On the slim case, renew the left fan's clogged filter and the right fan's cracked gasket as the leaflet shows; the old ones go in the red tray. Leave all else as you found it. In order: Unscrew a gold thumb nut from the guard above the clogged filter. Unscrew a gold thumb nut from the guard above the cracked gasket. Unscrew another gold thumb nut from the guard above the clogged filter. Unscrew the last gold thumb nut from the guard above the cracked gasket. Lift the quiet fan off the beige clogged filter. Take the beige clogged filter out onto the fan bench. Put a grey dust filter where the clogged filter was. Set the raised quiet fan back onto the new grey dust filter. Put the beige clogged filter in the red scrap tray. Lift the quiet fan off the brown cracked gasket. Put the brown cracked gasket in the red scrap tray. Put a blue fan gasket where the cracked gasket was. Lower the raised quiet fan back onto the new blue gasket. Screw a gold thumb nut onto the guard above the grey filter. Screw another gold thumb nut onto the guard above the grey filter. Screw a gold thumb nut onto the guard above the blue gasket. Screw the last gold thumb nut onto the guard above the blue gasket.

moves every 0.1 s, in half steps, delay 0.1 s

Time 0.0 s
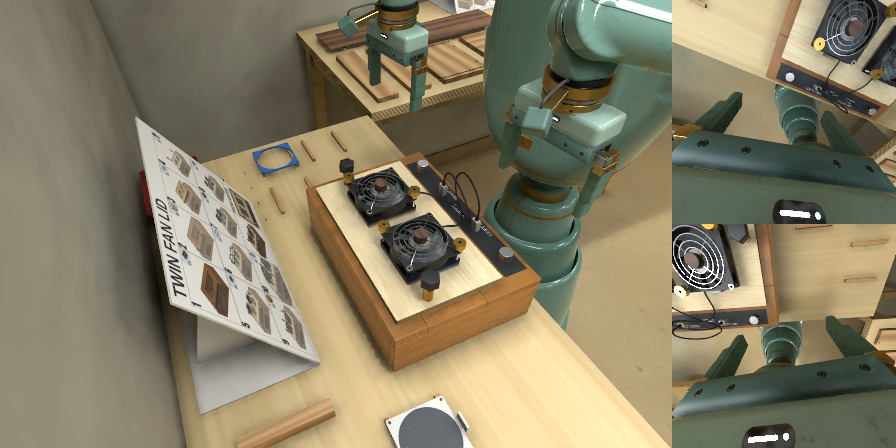C546 R521610435500600500447500585110e502547505 L563605363500600500446500584110e627559330

hold
B501500502
B505500506
R500500500 L500500500 B511500512
B515500518
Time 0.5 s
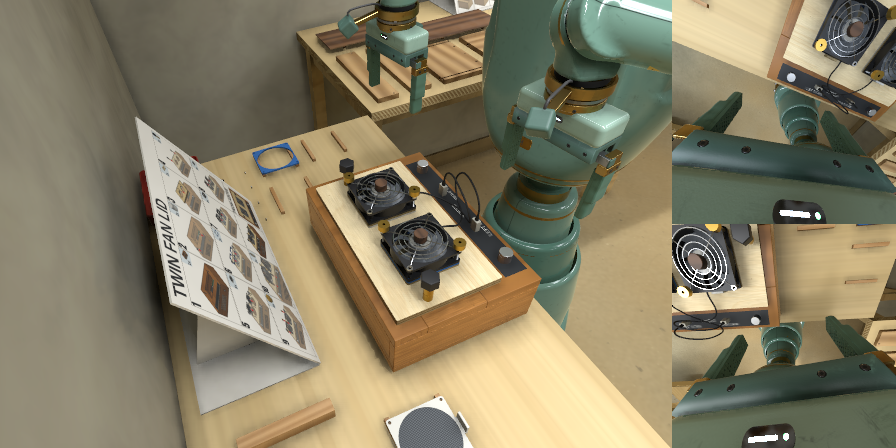C546 R520610433500600500445500584110e499547501 L563604361500600500445500583110e628559329

B519500522
B521500525
B523500528
B524500528
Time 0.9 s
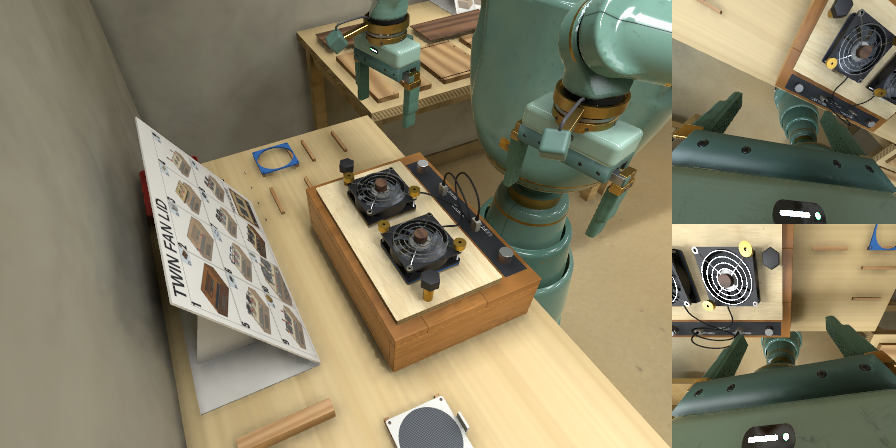C546 R515610420500600500439500579110e489547487 L564605351500600500439500579110e630559325

B523500527
B520500524
B517500520
B512500515
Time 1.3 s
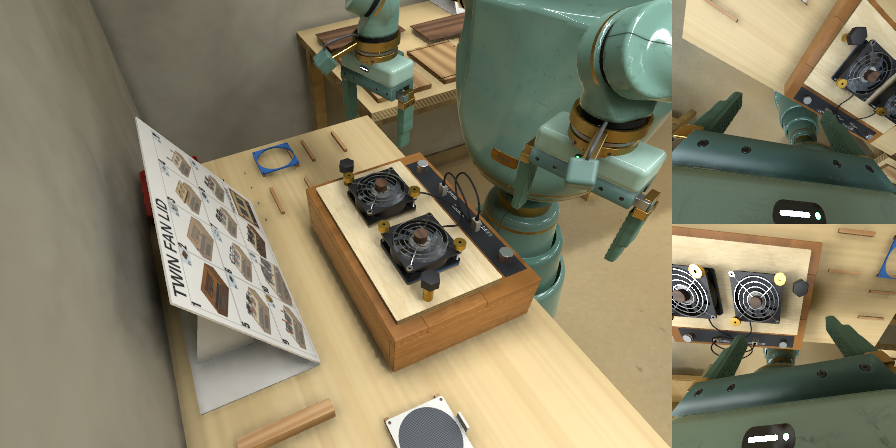C546 R511610407500600500433500575110e481547473 L564605342500600500433500574110e633559321

B507499509
hold
hold
hold
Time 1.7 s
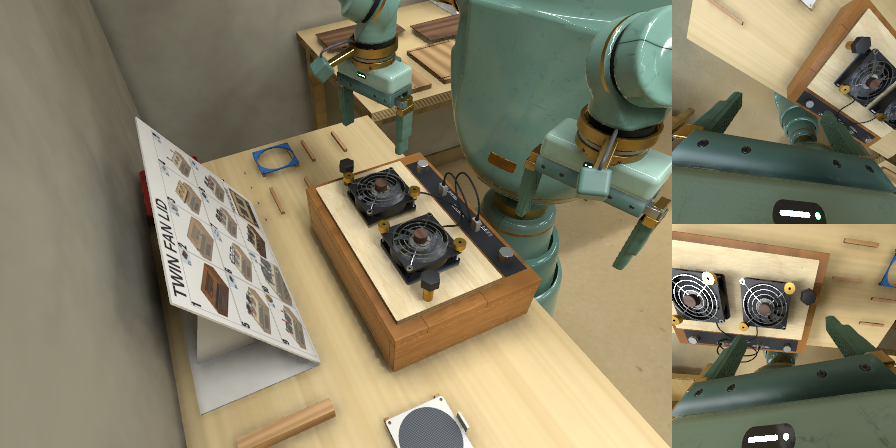C546 R510610405500600500432500573110e479547470 L565605341500600500432500573110e634559321

hold
hold
hold
R501498502
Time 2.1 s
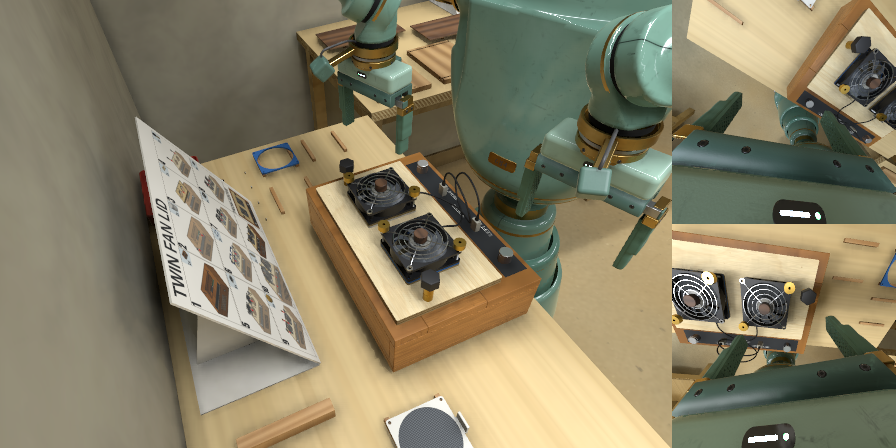C546 R510610405500600500432500573110e479547470 L565605341500600500432500573110e633559321

hold
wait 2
R501498502 L501498502
Re500504500 Le500504500
Re498508501 Le499508498
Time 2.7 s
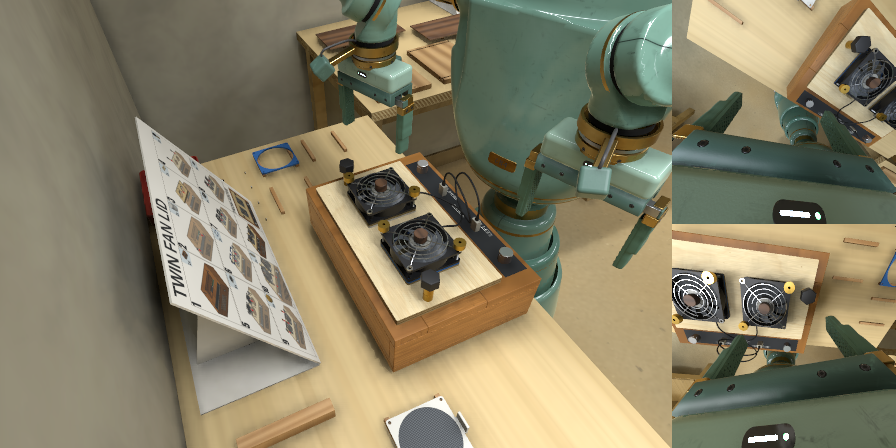C546 R510610405500600500432500573110e479547470 L565605341500600500432500573110e634560321

R500498500e498512501 L500498500e497512497
Re498514501 L500496500e496514498
Re498518501 Le495518497
Re498518501 Le495518497
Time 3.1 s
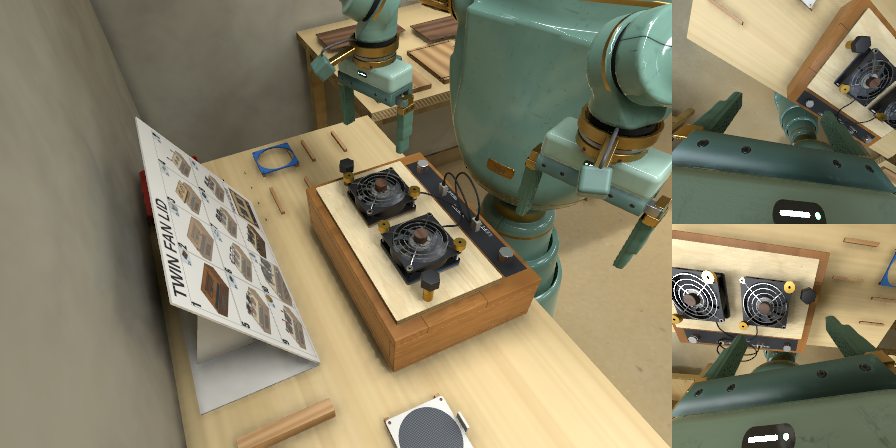C546 R510610405500600500432500573110e478550470 L565605341500600500432500573110e633563320

Re498518501 Le495518497
Re500518500 Le493518498
Re499522498 Le492522497
Re499522498 Le492520497
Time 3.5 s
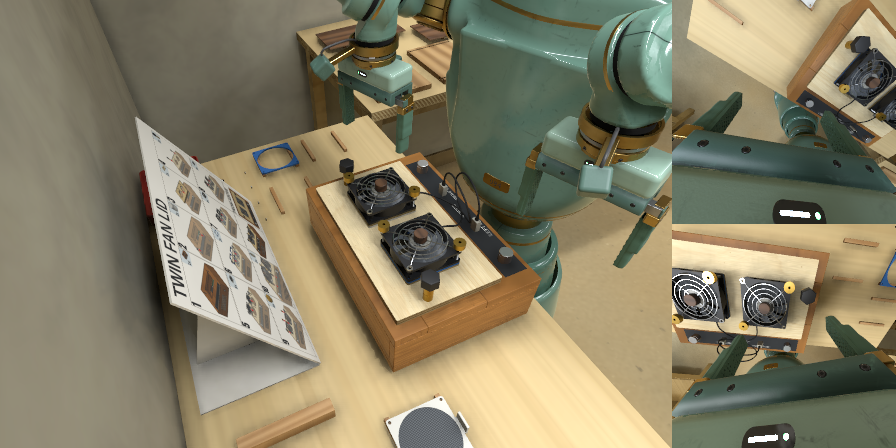C546 R510610405500600500432500573110e478555470 L565605341500600500432500573110e632568319

Re499516498 L500500500e493516498
R501500502e499512498 Le496512498
Re499510498 L501500502e497508500
hold
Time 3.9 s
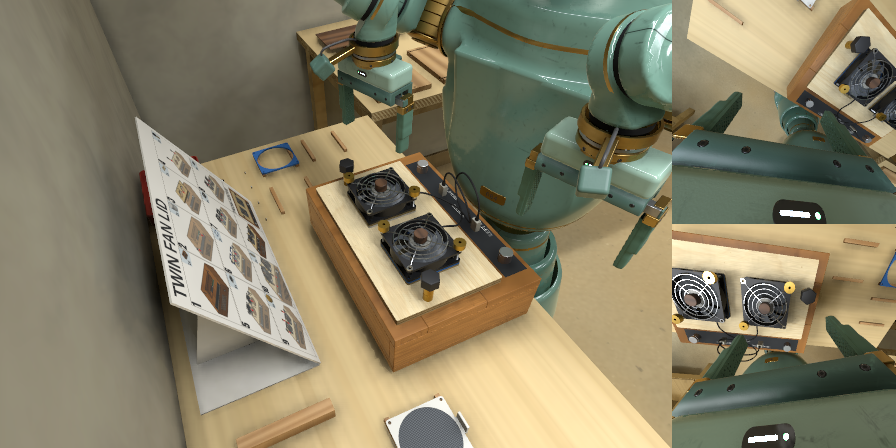C546 R510610405500600500432500573110e478558470 L565604341500600500432500573110e631570319

hold
R500500500
hold
hold
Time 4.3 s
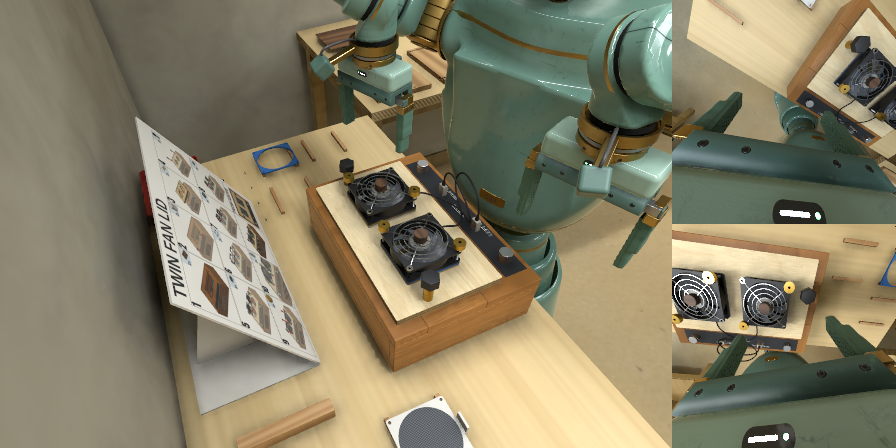C546 R510610405500600500432500573110e478558470 L565605341500600500432500573110e631570319

hold
hold
R506500500500502497500
R511502501500506494500
R517504498499510490500e500502500
